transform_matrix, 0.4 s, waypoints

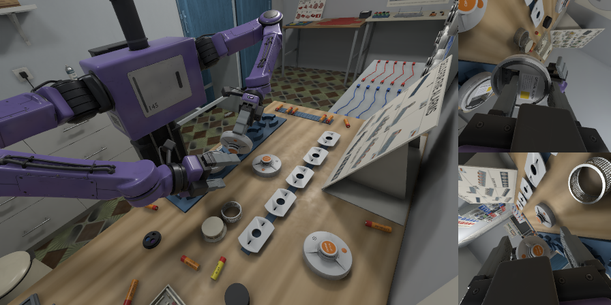R 469 -77 118, 21 88 -44, -38 -34 -86, 85. L 416 33 148, 30 -88 -36, 38 -24 89, 53. Base. Camera 770 -317 485, -59 51 -62, 72 68 -13
right matrix: 0.903 -0.375 0.208 0.469 -0.342 -0.340 0.876 -0.077 -0.258 -0.862 -0.435 0.118; gripper: 0.085
left matrix: 0.875 0.382 0.299 0.416 0.406 -0.240 -0.882 0.033 -0.265 0.893 -0.365 0.148; gripper: 0.053
base: 0.000 0.000 0.000

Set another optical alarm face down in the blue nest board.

right matrix: 0.789 -0.565 0.243 0.481 -0.548 -0.467 0.694 -0.085 -0.278 -0.680 -0.678 0.117; gripper: 0.082
left matrix: 0.712 0.603 0.359 0.406 0.621 -0.304 -0.722 0.049 -0.326 0.737 -0.592 0.139; gripper: 0.044
